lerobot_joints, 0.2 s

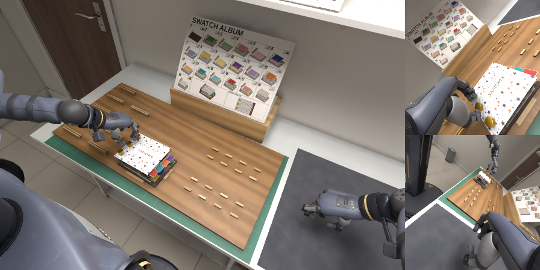R joints 70 74 -79 78 124 -81 -93, 465 -433 115, 0 0 -100, 0 100 0, 17, tips 17 24 107, 17 69 107, 6 43 74, -10 40 66, -22 39 60. L joints 57 75 -77 135 40 -54 51, 430 227 109, 5 -2 -100, -93 36 -6, 26, tips 15 -26 125, 23 -67 126, 6 -67 125, -10 -40 66, -21 -39 60. Torso joints 694. Base. Camera 92 -241 748, 58 29 -76, 48 -87 3
{"right_j1.pos": 70.0, "right_j2.pos": 74.1, "right_j3.pos": -79.1, "right_j4.pos": 77.9, "right_j5.pos": 124.1, "right_j6.pos": -80.6, "right_j7.pos": -92.9, "right_grip.pos": 18, "right_thumb_x.pos": 16.7, "right_thumb_y.pos": 23.9, "right_thumb_z.pos": 106.6, "right_index_x.pos": 17.1, "right_index_y.pos": 69.1, "right_index_z.pos": 107.4, "right_middle_x.pos": 6.4, "right_middle_y.pos": 43.2, "right_middle_z.pos": 74.0, "right_ring_x.pos": -9.8, "right_ring_y.pos": 40.1, "right_ring_z.pos": 66.2, "right_little_x.pos": -21.6, "right_little_y.pos": 39.2, "right_little_z.pos": 59.6, "left_j1.pos": 57.4, "left_j2.pos": 75.2, "left_j3.pos": -77.0, "left_j4.pos": 135.4, "left_j5.pos": 40.3, "left_j6.pos": -53.9, "left_j7.pos": 51.4, "left_grip.pos": 27, "left_thumb_x.pos": 14.7, "left_thumb_y.pos": -26.2, "left_thumb_z.pos": 124.5, "left_index_x.pos": 23.3, "left_index_y.pos": -67.0, "left_index_z.pos": 125.8, "left_middle_x.pos": 6.4, "left_middle_y.pos": -67.2, "left_middle_z.pos": 125.1, "left_ring_x.pos": -9.6, "left_ring_y.pos": -40.5, "left_ring_z.pos": 66.4, "left_little_x.pos": -21.4, "left_little_y.pos": -39.0, "left_little_z.pos": 59.9, "t1.pos": 694.2, "forward.pos": 0.0, "left.pos": 0.0, "turn_left.pos": 0.0}

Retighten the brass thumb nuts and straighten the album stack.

{"right_j1.pos": 70.0, "right_j2.pos": 74.1, "right_j3.pos": -79.0, "right_j4.pos": 77.9, "right_j5.pos": 124.1, "right_j6.pos": -80.6, "right_j7.pos": -92.9, "right_grip.pos": 18, "right_thumb_x.pos": 16.6, "right_thumb_y.pos": 23.3, "right_thumb_z.pos": 106.6, "right_index_x.pos": 17.1, "right_index_y.pos": 69.1, "right_index_z.pos": 107.4, "right_middle_x.pos": 6.4, "right_middle_y.pos": 43.4, "right_middle_z.pos": 73.5, "right_ring_x.pos": -9.8, "right_ring_y.pos": 40.2, "right_ring_z.pos": 65.5, "right_little_x.pos": -21.1, "right_little_y.pos": 39.2, "right_little_z.pos": 58.8, "left_j1.pos": 56.5, "left_j2.pos": 74.3, "left_j3.pos": -77.4, "left_j4.pos": 134.9, "left_j5.pos": 38.5, "left_j6.pos": -54.4, "left_j7.pos": 52.5, "left_grip.pos": 27, "left_thumb_x.pos": 14.8, "left_thumb_y.pos": -25.9, "left_thumb_z.pos": 124.5, "left_index_x.pos": 23.5, "left_index_y.pos": -67.1, "left_index_z.pos": 125.2, "left_middle_x.pos": 6.4, "left_middle_y.pos": -67.2, "left_middle_z.pos": 125.2, "left_ring_x.pos": -10.1, "left_ring_y.pos": -40.5, "left_ring_z.pos": 66.3, "left_little_x.pos": -21.1, "left_little_y.pos": -39.1, "left_little_z.pos": 59.4, "t1.pos": 694.2, "forward.pos": 0.0, "left.pos": 0.0, "turn_left.pos": 0.0}
